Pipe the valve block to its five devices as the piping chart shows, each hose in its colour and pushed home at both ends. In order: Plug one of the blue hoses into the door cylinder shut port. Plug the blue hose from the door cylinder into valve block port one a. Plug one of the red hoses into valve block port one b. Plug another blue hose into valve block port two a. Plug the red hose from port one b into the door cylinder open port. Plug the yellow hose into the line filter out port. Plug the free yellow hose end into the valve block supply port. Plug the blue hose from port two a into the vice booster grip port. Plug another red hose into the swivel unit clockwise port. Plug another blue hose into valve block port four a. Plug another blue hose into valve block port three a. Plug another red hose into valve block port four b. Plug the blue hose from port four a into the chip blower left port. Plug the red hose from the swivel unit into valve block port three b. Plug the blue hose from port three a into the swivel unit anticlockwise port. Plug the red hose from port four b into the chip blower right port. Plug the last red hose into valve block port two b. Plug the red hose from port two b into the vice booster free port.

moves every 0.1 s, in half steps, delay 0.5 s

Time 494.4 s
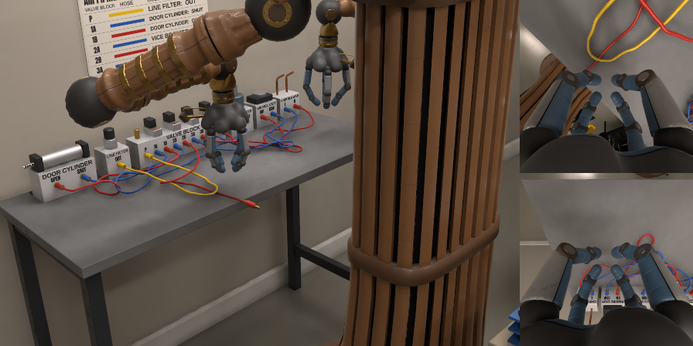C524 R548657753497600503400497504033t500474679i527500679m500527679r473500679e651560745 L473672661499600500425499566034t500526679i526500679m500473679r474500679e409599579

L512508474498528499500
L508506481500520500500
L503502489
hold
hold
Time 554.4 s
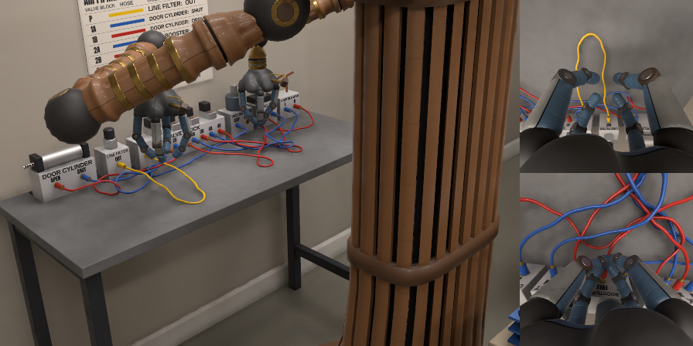C524 R494677767501600499401501490000t500496678i510505680m498514677r486499675e590566757 L431657652500600500496500400042t500531679i530500679m500469679r469500679e408597551

R496504505
R496502505
R497500503
R498496506t500515490i473495483m501482489r515502491
R498496508t500518488i470495479m501478486r518502488
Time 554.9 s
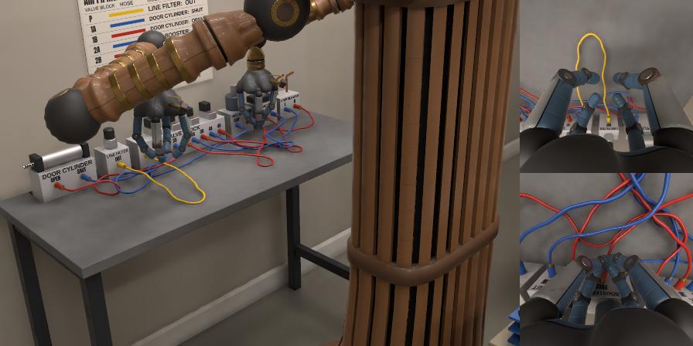C524 R493678768501600499401501490000t500496678i510505680m498514677r486499675e588567757 L431657652500600500496500400042t500531679i530500679m500469679r469500679e408597551

Rt500521486i466495475m501475483r522502485
R496496505t500523483i462495471m500472479r525502482
Rt500525481i459495467m500469476r528502479
Rt500527480i458495466m500467475r529502478
hold
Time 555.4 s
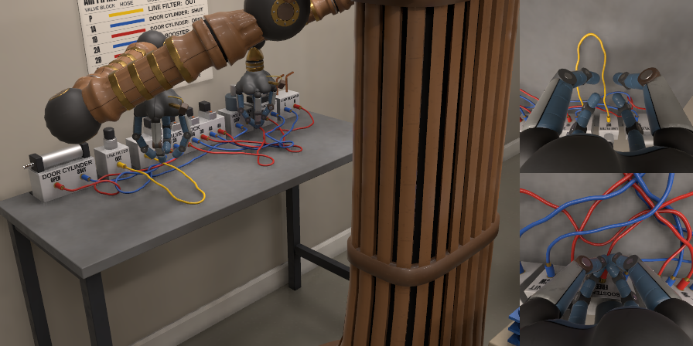C524 R492679769502600499401501490000t500496678i510505680m499513677r486498675e587567756 L432657652500600500496500400042t500531679i530500679m500469679r469500679e408597551

R499496502
R502496499
R504498499
R504500499t500526481
R502500499502500501500
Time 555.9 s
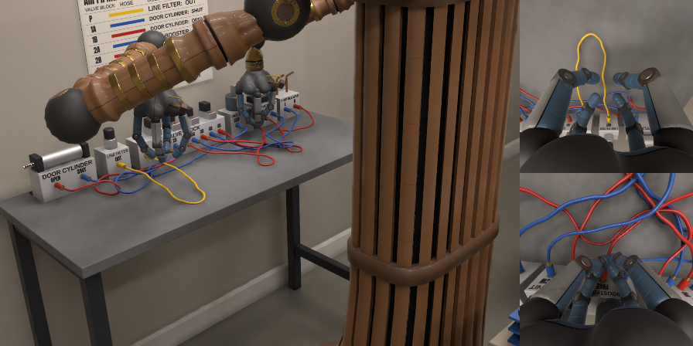C524 R492679770502600498401502490000t500496678i510505680m500512676r487498675e587568756 L431657652500600500496500400042t500531679i530500679m500469679r469500679e408597551

Rt500524483i461495469m501470477r527502481
R502498499t500518487i468495477m501477484r520502487
R502498499t500513492i476495485m501485491r512502493
Rt500512493i478495486m501486492r511502494
hold
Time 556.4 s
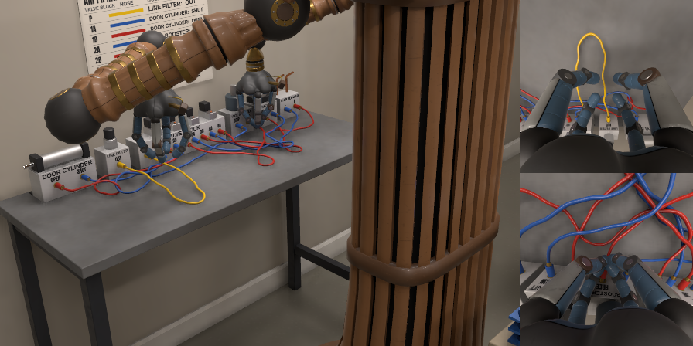C524 R493679769501600499401501490000t500496678i510505680m499513676r487498675e587568756 L431657652500600500496500400042t500531679i530500679m500469679r469500679e408597551

hold
hold
R501500496
R500500494
R500502494
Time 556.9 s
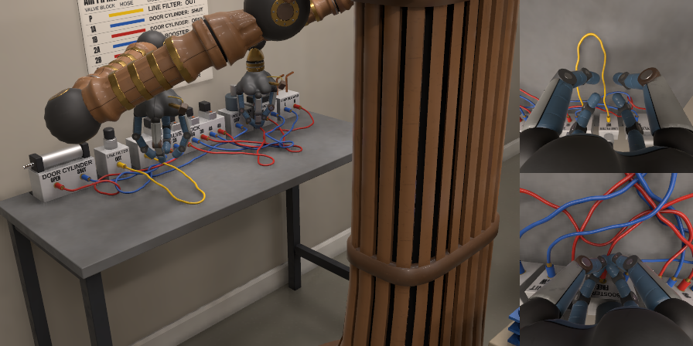C524 R493679769501600499401501490000t500496678i510505680m498513677r486498675e588568756 L431657652500600500496500400042t500531679i530500679m500469679r469500679e408597551

R499502496i477495486
R499500496
hold
hold
Rm502485491
hold
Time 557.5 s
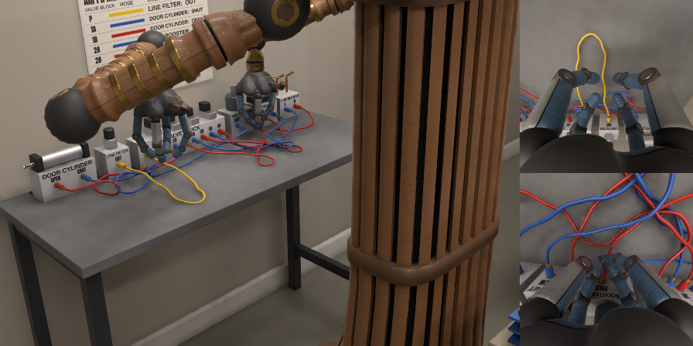C524 R492680769501600499401501490000t500496678i510505680m498513677r486498675e587568756 L431657652500600500496500400042t500531679i530500679m500469679r469500679e408597551

hold
R500500500
R498502501
R498502501
R499500504
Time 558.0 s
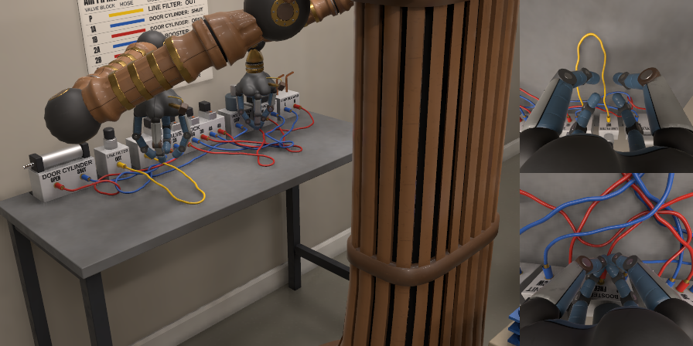C524 R492680768501600499401501490000t500496678i510505680m498513677r486498676e587568756 L431657652500600500496500400042t500531679i530500679m500469679r469500679e408597551

R499498504
R498496506
R500494508t500516490i473495482m502482488r515502491
R500494508t500518488i469495478m501478485r519502488
R500494508t500521486i465495475m501474482r523502485
Rt500523483i462495471m501471479r526502482
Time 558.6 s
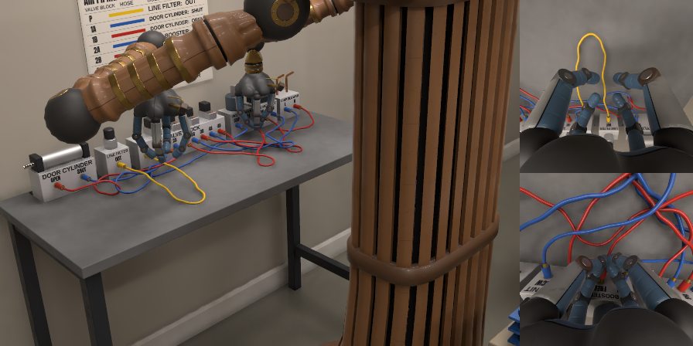C524 R491680769501600499401501490000t500496678i510505680m498513677r486498675e586569756 L431657652500600500496500400042t500531679i530500679m500469679r469500679e408597551

R499496504t500526481i459495467m501468476r529503479
Rt500527480i457495465m501467474r530503477
hold
R501496504503500503500
R503494505509500511500e524492503
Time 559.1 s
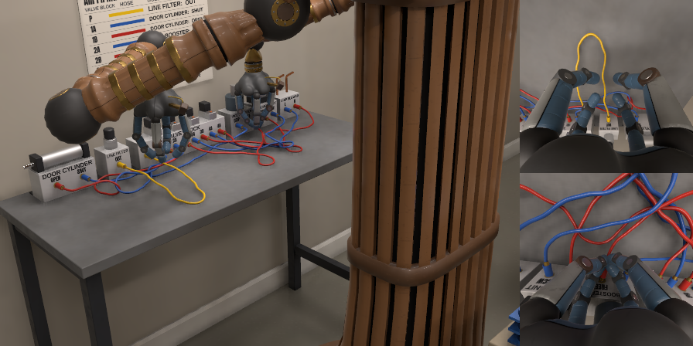C524 R491680770502600499401502490000t500496678i510505680m499513677r487497675e586569756 L431657652500600500496500400042t500531679i530500679m500469679r469500679e408597551

R505492506515500519500
R500490506514500517500
R498494508
R493496508503502505500
R491496510
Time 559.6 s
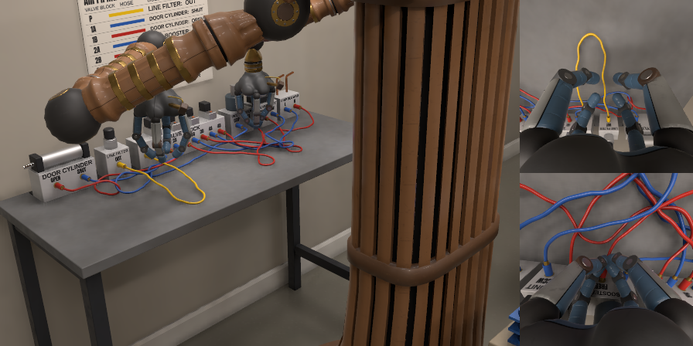C524 R491680770501600499401501489000t500496678i510505680m500512677r487497675e586569756 L431657652500600500496500400042t500531679i530500679m500469679r469500679e408597551

R492494512
R492494512
R489494516
R490494514
hold
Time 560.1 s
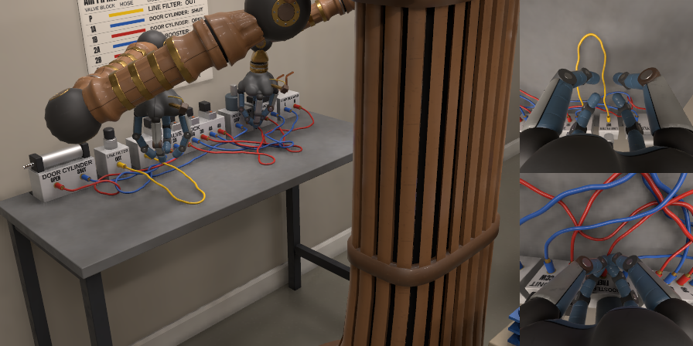C524 R491679771491599506401492489000t500497678i510505680m500512676r487497675e593568757 L431657652500600500496500400042t500531679i530500679m500469679r469500679e408597551

hold
R496494505t500526481i458496466m500468475r529503478
R502494501t500515488i470496477m500478484r520503486
Rt500494498i495496492m500498496r502503498e498492501
R502492501t500481502i514496498m500512502r489503503
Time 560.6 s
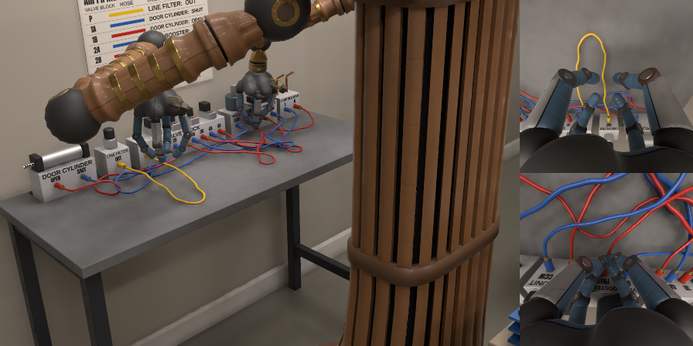C524 R490679772492599506401492490000t500497678i510504680m500512676r487497675e592568757 L432657652500600500496500400042t500531679i530500679m500469679r469500679e408597551

R508474494501500498500t500479502i517496499m500514503r488504504
R518456482497500495500t500482502i514498501m501513504r487505504
R533446460492500491500t500493500
R549446440489502486500t500499500i502500501r498500501e518466503
R561452422491506489500r501499500e530462503
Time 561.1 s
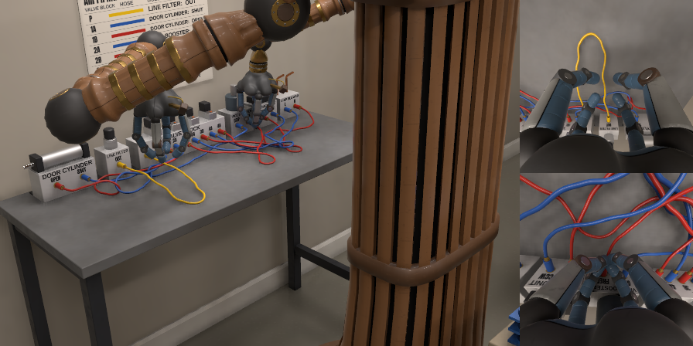C524 R490679772491599507401492490000t500494677i511503679m500512676r486496675e592567757 L431657652500600500496500400042t500531679i530500679m500469679r469500679e408597551

R567456416493510494500e548462502
R570460413497512497500e554468500
R565462415498512499500e551474499
R556466425498510499500e543480496
R548472437497508497500e532480497
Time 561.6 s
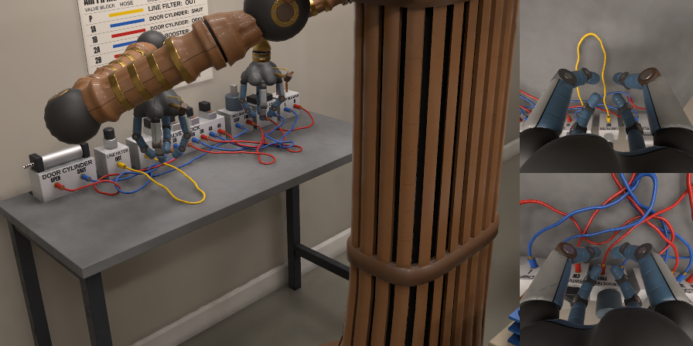C524 R497668764497600503400498490034t500473679i527500678m500526679r472501679e597560758 L431657652500600500496500400042t500531679i530500679m500469679r469500679e408597551

R537480455
R526486468498504499500
R513492483
R506496493
hold
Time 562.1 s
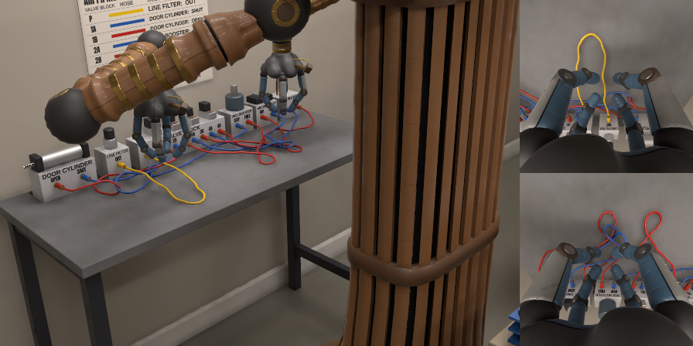C524 R514658742499600501400499501033t500474679i527500679m500526679r473500679e611550757 L432657652500600500496500400042t500531679i530500679m500469679r469500679e408597551

hold
hold
hold
hold
hold
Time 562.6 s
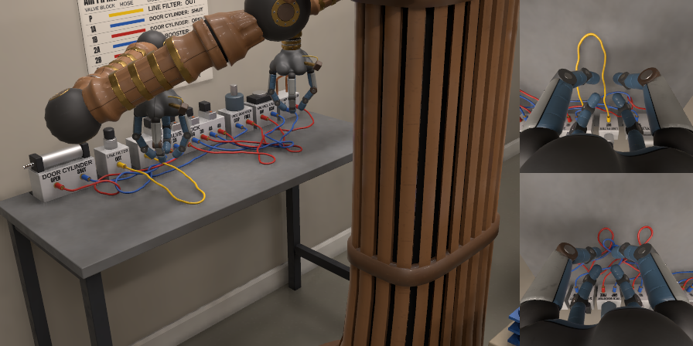C524 R520654735500600500400500504033t500474679i527500679m500526679r473500679e616548757 L431657652500600500496500400042t500531679i530500679m500469679r469500679e408597551

hold
hold
hold
hold
hold
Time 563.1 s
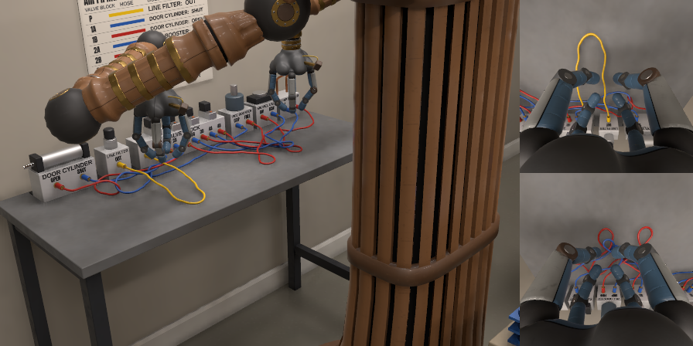C524 R520654735500600500400500504033t500474679i527500679m500526679r473500679e616548757 L431657652500600500496500400042t500531679i530500679m500469679r469500679e408597551

hold
hold
hold
hold
hold
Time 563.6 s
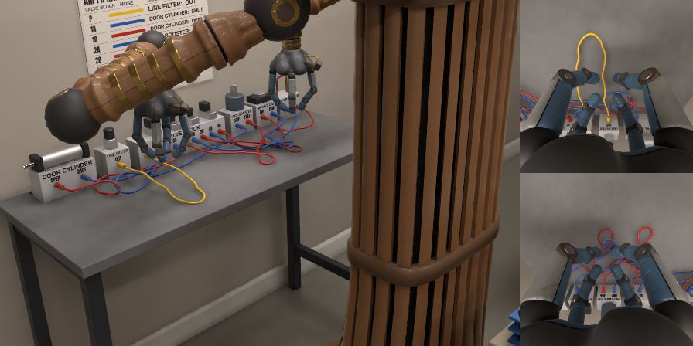C524 R520654735500600500400500504033t500474679i527500679m500526679r473500679e616548757 L431657652500600500496500400042t500531679i530500679m500469679r469500679e408597551

done
